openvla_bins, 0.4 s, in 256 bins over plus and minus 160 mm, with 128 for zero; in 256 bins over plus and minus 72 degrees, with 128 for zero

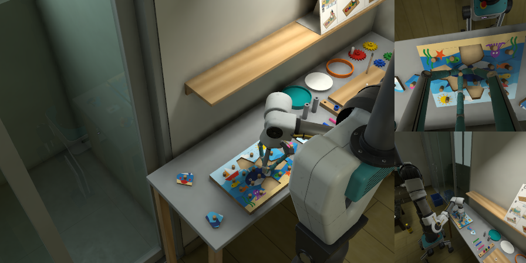R 245 127 1548, 1 67 74, -100 4 -1, 7, tips 0 -9 199, 9 6 199, -9 5 199. Base. Camera 1262, -4 -68 -73

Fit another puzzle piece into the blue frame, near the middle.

128 127 126 128 128 128 22 128 120 129 137 133 130 118 133 130 128 128 128
